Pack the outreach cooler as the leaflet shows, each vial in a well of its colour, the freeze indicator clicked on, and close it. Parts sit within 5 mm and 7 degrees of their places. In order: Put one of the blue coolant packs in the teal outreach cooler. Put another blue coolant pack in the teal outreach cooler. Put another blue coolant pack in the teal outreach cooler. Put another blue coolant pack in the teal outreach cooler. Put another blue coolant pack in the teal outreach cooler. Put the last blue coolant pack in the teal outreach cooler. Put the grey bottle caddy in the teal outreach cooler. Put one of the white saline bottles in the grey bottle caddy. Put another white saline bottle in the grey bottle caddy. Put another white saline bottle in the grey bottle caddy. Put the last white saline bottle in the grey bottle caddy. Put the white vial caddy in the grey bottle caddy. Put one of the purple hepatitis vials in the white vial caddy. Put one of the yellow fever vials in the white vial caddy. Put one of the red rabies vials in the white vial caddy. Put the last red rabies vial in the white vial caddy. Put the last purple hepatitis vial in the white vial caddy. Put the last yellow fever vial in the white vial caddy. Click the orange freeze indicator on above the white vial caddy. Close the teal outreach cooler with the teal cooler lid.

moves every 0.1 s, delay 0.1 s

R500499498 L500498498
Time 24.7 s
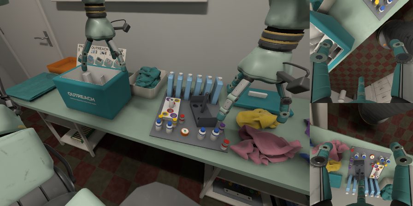C538 R556558318500600500417500555142t500418647i571541647m429541647e597514263 L453550374500600500583500445142t500582647i571459647m429459647e411497317 E533538

R500497498 L500497498
R500493498e499495502 L500493498e503495503
R500487498e499489501 L501487498e503489503
R501480498e500482502 L501480498e502481503
R501474498e499476501 L501474498e503476503
R501469498e498472501 L500468498e504472502
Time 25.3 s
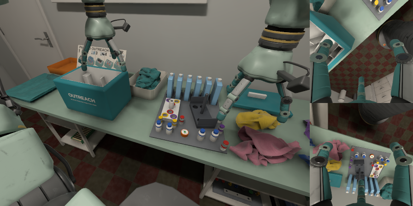C538 R556557318500600500417500555142t500418647i571541647m429541647e597514263 L453550374500600500583500445142t500582647i571459647m429459647e411497316 E533538

R500467498e497470501 L500466498e505471501
R500468499e497472501 L500467498e504471502
R500471499e498473502 L500470499e503472502
R500472499e499474502 L500471499e503473503
R500472498e499474502 L500471499e503473503
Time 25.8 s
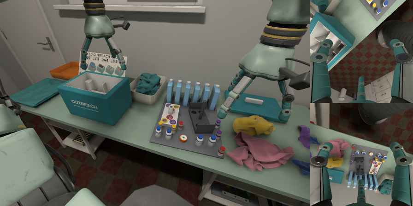C538 R556556318500600500417500555142t500418647i571541647m429541647e596512263 L453548374500600500583500445142t500582647i571459647m429459647e412495316 E533538

R500471498e499473501 L500471498e503473503
R500472498e499474501 L500472498e502473503
R501472498e499473501 L500472498e502473503
R501472498e499474502 L501471498e502473503
R501472498e499473502 L501471498e502473503
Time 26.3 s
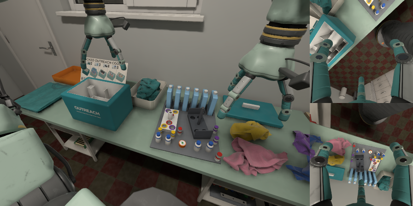C538 R556556318500600500416500555142t500418647i571541647m429541647e596513263 L453548374500600500583500445142t500582647i571459647m429459647e412497316 E533538

R500470498e499472502 L501470498e503472503
R500470498e499472502 L500470498e503472502
R500470498e499472502 L500470498e503472502
R500471498e499473502 L500470498e503472502
R500472498e499473502 L500471498e502473503
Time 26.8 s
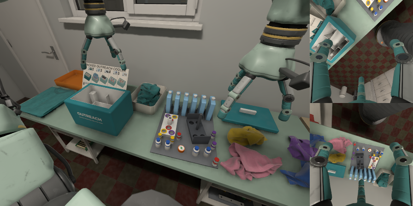C538 R556556318500600500417500555142t500418647i571541647m429541647e596513263 L453548374500600500583500445142t500582647i571459647m429459647e412497316 E533538

R500473498e500475502 L500473498e502474503
R500477498e501478503 L500477498e500476504
R501483498e501483503 L501483498e500481504
R501490498 L501489498
hold
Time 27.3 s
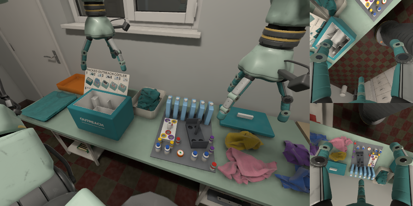C538 R556557318500600500417500555142t500418647i571541647m429541647e597514263 L453549374500600500583500445142t500582647i571459647m429459647e411497316 E533538

hold
hold
hold
hold
hold
R500498498 B501501502
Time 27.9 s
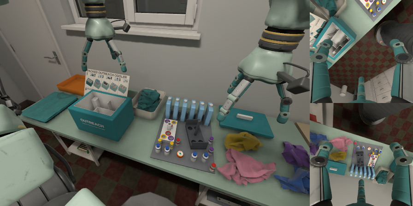C538 R556558318500600500417500555142t500418647i571541647m429541647e597514263 L453550374500600500583500445142t500582647i571459647m429459647e411497316 E533538

L500498498 B504504508
B509510518
B514516529
B519522539
B524528549
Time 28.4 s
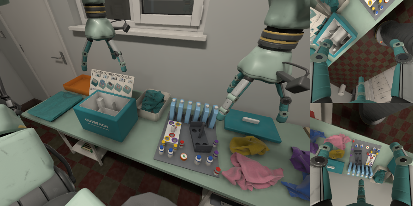C538 R555557319500600500417500555142t500418647i571541647m429541647e596514266 L453549374500600500583500445142t500582647i571459647m429459647e410498319 E533538

B528534558
B531538566
B534542572
B536544577
B537547581
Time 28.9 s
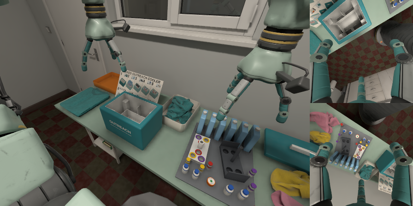C538 R555558318500600500417500555142t500418647i571541647m429541647e596514263 L452550374500600500583500445142t500582647i571459647m429459647e410497317 E533538

B538548583
B539549584
B538548583
B537547580
B536544576
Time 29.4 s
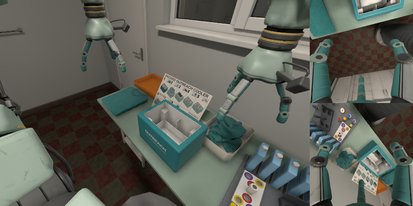C538 R555558318500600499417500555142t500418647i571541647m429541647e596514263 L452550374500600500583500445142t500582647i571459647m429459647e410497316 E533538

B533541571
B530537565
B527532557
B523526548
B518521538
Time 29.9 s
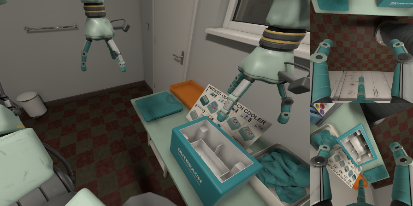C538 R556557317500600499417500555142t500418647i571541647m429541647e597514264 L453550373500600500583499445142t500582647i571459647m429459647e409497315 E533538

B513515527
B508509516
hold
hold
hold
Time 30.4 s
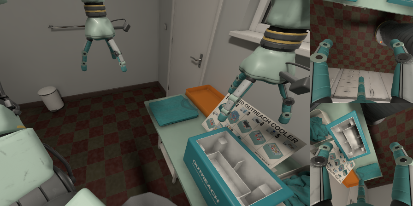C538 R556557317500600499417500555142t500418647i571541647m429541647e598514261 L453550373500600500583500445142t500582647i571459647m429459647e412497315 E533538

hold
hold
hold
hold
hold
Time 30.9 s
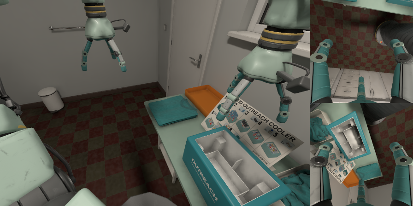C538 R555557318500600500417500555142t500418647i571541647m429541647e597514264 L453550374500600500583500445142t500582647i571459647m429459647e411497317 E533538

hold
L501498496
R501499497 L501498497 E490500
E468502
E436503
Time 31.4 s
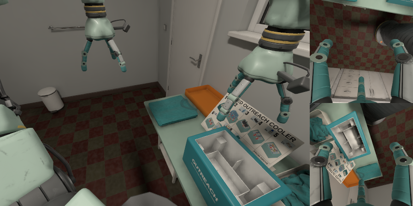C538 R555557318500600500416500555142t500418647i571541647m429541647e597514264 L452550373500600500584500445142t500582647i571459647m429459647e411497316 E533538

E402505
E374506
E354507
E346507
E349507
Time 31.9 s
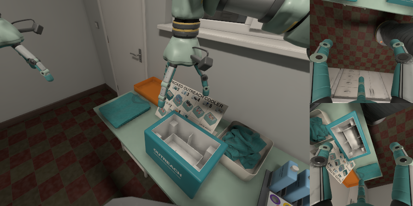C539 R506557336500600500400500509142t500418647i571541647m429541647e569514307 L389550336500600500600500491142t500582647i571459647m429459647e380497265 E504539

E364506
E389505
E423504
hold
hold
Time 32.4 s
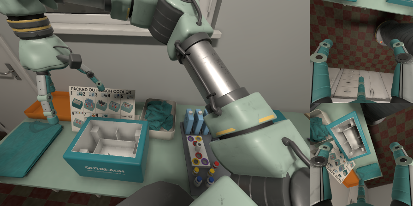C541 R435557317500600500418500442142t500418647i571541647m429541647e501513336 L346549242500600500582500558142t500582647i571459647m429459647e384496182 E464541

hold
hold
hold
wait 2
R508503504500497500500t500507500i494496500m506496500
R515508510500494500500t500512500i490494500m510494500
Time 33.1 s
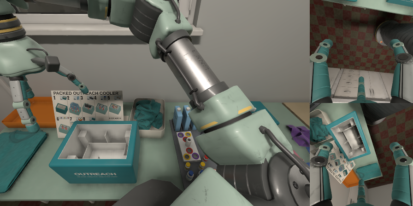C541 R432556315500600500421500439142t500418647i570541647m430541647e497513336 L346549236500600500579500561142t500582647i571459647m429459647e386496178 E462541

R527515519500489501500t500511500i490494500m510494500
R536521527500486501500t500509499i491495499m509495499
R544526533500482501500t500506500i491495500m509495500
R549530537500480501500t500505500i490495500m510495500
R551531538500478501500t500505500i490494500m510494500
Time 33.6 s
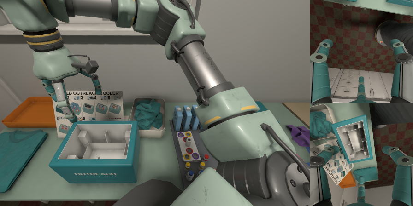C541 R446566326499600500435499424109t500435647i553531647m447531647e513519346 L346549236500600500579500561142t500582647i571459647m429459647e386496178 E462541

R551532538500478501500t500507500i490494500m510494500
R551532538500478501500t500508500i490494500m510494500
R551532538500478501500t500508500i490494500m510494500
R552532539501478501500t500508500i490494500m510494500
R552532539501478501500t500509500i490494500m510494500
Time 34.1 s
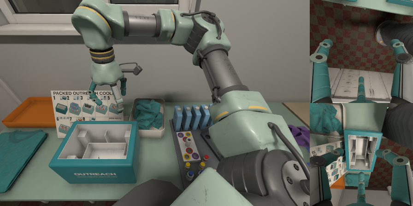C541 R466579342497600499463498407078t500447647i538522647m462522647e537529353 L345549235500600500579500561142t500582647i571459647m429459647e386496177 E462541

R552532539501478502500t500509500i489494500m511494500
R552532539501478502500t500511500i489494500m511494500
R552532539501478501500t500512500i489494500m511494500
R552532539501478501500t500512500i495497500m505497500
R551532539501478501500t500513500i496497500m504497500
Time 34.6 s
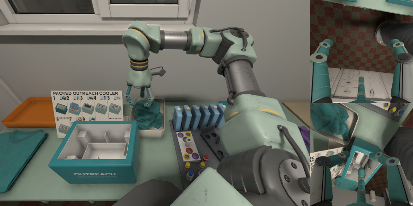C541 R485592356495600499490499400047t500462647i524514647m476514647e556537353 L345549236500600500579500561142t500582647i571459647m429459647e386496177 E462541

R551531539502478501500i499499500m501499500
R551532539502478501500t500510496i484491493m516491493
R551532538502478501500t500503500i499500500m501500500
R551532538502478501500t500510497i489494495m511494495
R551532538502478501500t500520492i480488487m520488487
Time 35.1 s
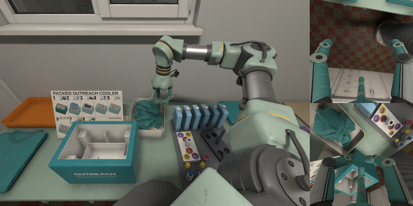C541 R508607374493600499525501403024t500477645i516509645m484509645e577547348 L345549236500600500579500561142t500582647i571459647m429459647e386496178 E462541

R551532539502478501500t500499501i505503502m495503502
R551531538502478502500
R548529536502479502500
R544527533502481501500
R535526526502484501500
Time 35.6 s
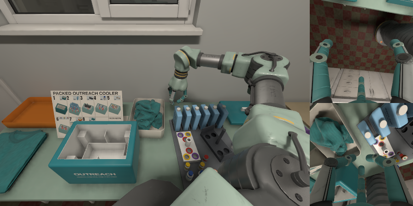C541 R528620390491600499552503415031t500476646i520511646m480512646e585553343 L345549236500600500579500561142t500582647i571459647m429459647e385496178 E462541

R527526519502488500500
R516523511
R509519505501496500500
R503513501
R501508500
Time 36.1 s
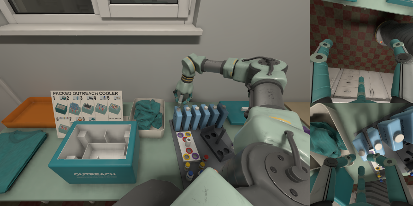C541 R535629395491600499561505421032t500476646i521512647m479512647e586555343 L345549236500600500579500561142t500582647i571459647m429459647e385496177 E462541

R500504499
R500502499
hold
R500500499
hold
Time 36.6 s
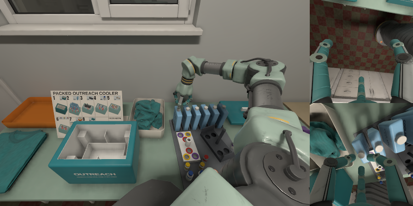C541 R535632395491600499562505422032t500476646i521512647m479512647e585556344 L345549236500600500579500561142t500582647i571459647m429459647e385496178 E462541

hold
hold
hold
hold
R500498498
R500497497
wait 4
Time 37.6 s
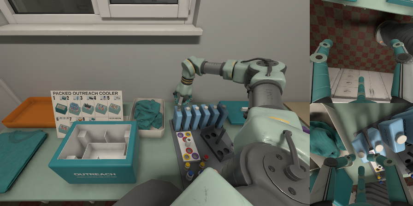C541 R535631395491600499562505421032t500476646i521512647m479512647e585556343 L345549236500600500579500561142t500582647i571459647m429459647e385496178 E462541

R500506499e496500503
R499513498e494502505
R498520498e492504505
R498521498i499500500m501500500
R499519499t500505498i493496497m507496497
R500514499501501500500t500501500i499500500m501499500
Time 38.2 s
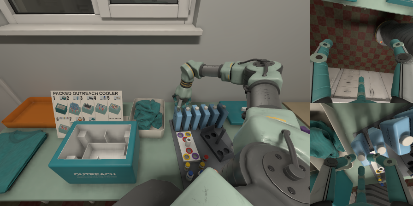C541 R534638395491600499562505421031t500476646i520512646m480512646e584558345 L345549236500600500579500561142t500582647i571459647m429459647e386496178 E462541

R500508498t500506498i492495497m508495497
R500503498t500499501i503501501m497502501
Rm497502501
Rt500501502i503502502m500500502
Rt500503501i502501501
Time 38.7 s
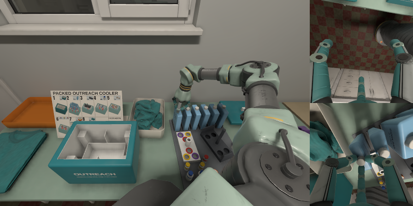C541 R534641395491600500561505421025t500478646i517510645m482510646e583558345 L345548236500600500579500561142t500582647i571459647m429459647e386496178 E462541

Rt500505500m504498500
Rt500506500m504497500
Rt500506497i493496497m506496497
Rt500515492i481489490m517490489
Rt500523486i472484481m527485480
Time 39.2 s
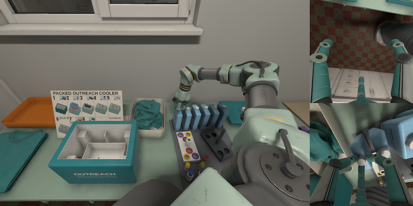C541 R534641395491600500561505421020t500483647i518510646m486508646e584558345 L345549236500600500579500561142t500582647i571459647m429459647e386496178 E462541

Rt500524485i470483479m528484478
R500497498
R499490498i470483478m527485479
R499482498t500523486
R499477499
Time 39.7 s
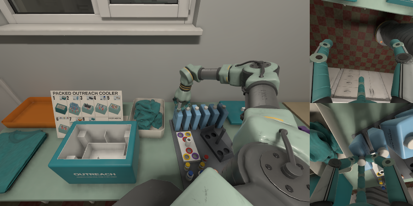C541 R535641395492600500561505421017t500485645i517509646m488507645e583558344 L345548236500600500579500561142t500582647i571459647m429459647e385496177 E462541

R499477499
R499482498
hold
hold
hold
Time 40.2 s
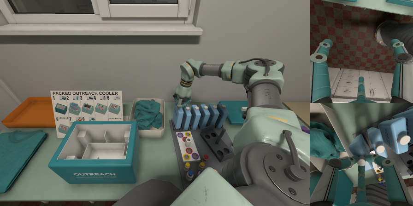C541 R534634395492600500561505421017t500485645i517509646m488507645e585556344 L345548236500600500579500561142t500582647i571459647m429459647e385496177 E462541

hold
R499487498
R497475497t500522487i469483477
R489459493
R482449489
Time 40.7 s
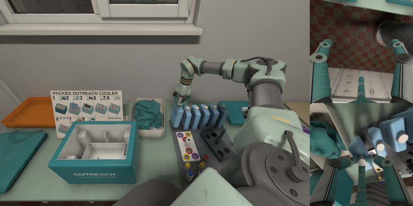C541 R534630394491600500561505421015t500485645i516508645m489508645e585555343 L345548236500600500579500561142t500582647i571459647m429459647e385496177 E462541

R473442484i471485479
R466441481501500501500
R459444478501501501500
R453449475m525483479e479477509
R448455472501501500500
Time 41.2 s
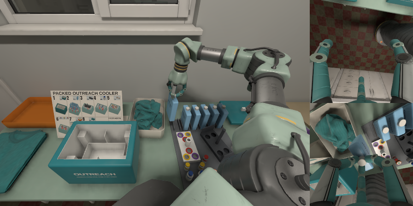C541 R521608388490600501561507421015t500485645i515509645m488508645e583549344 L345548236500600500579500561142t500582647i571459647m429459647e385496177 E462541

R445460470501501500500
R443464469501501500500
R442466469501501501500
R441469468501501501500
R441472468502501501500
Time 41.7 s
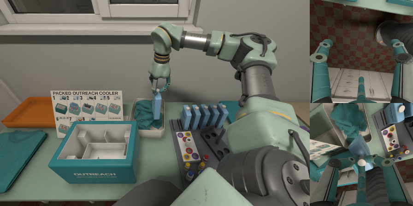C541 R496592376490599503559508420015t500485645i515509645m488508645e568538350 L345548236500600500579500561142t500582647i571459647m429459647e386496177 E462541

R440475467
R439479467502501501500
R437483467
R437486466501501501500
R437488466501501501500m525482480
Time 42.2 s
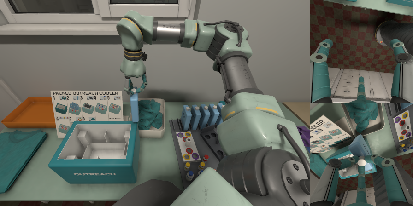C541 R472585364490599505558510419015t500485645i515509644m488507645e551533353 L345549236500600500579500561142t500582647i571459647m429459647e386496177 E462541

R437489466502502501500e436489497
R437490466e435489493
R437490466502501502500e434490489
R437490466e434492485
R438491467501501502500
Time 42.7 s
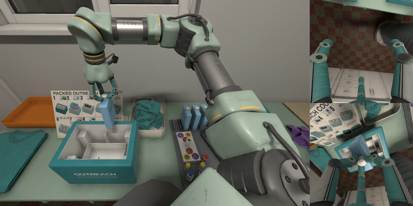C541 R446582351489599507557512419015t500485645i515509644m488507645e525529352 L345549235500600500579500561142t500582647i571459647m429459647e386496177 E462541

R438491467502501501500
R439491467502502501500
R442491469
R448492471
R458500477501501501500
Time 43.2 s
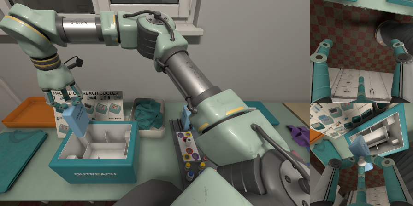C541 R420579338489599509555514418015t500485645i515509644m488507645e499526343 L346549235500600500579500561142t500582647i571459647m429459647e387496177 E462541

R469509482
R483515490
R493516495501500501500
R499511499
R501507499
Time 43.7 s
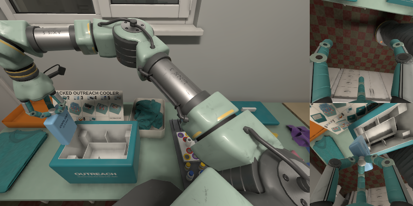C541 R409584333488599511554515417015t500485645i515509644m488507645e486529336 L346549236500600500579500561142t500582647i571459647m429459647e387496177 E462541

R502503499i472484479
R502501499
R502500499
hold
hold
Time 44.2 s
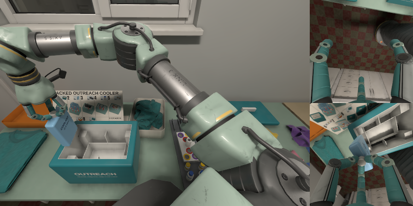C541 R408586333488599511554515418015t500485645i515508644m488507645e486530336 L346549236500600500579500561142t500582647i571459647m429459647e387496177 E462541

hold
hold
hold
R503497499
R504497500
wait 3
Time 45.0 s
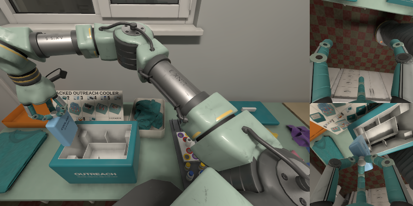C541 R409586333488599511554515418015t500485645i515508644m488507645e486530337 L346549236500600500579500561142t500582647i571459647m429459647e387496177 E462541

R502505501500502499500i472483479m525482480
R501513502500504498500
R500522502500504497500
R500526501
R500527500
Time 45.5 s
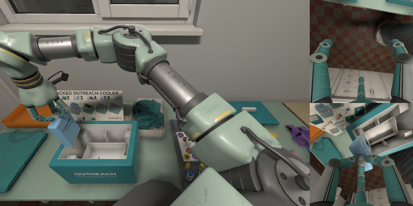C541 R409590334491599511552514416015t500484646i515508644m488506645e485532337 L346549236500600500579500561142t500582647i571459647m429459647e387496177 E462541

R501527500
R501523499
R501518499
R501512497
R501508495500500501500
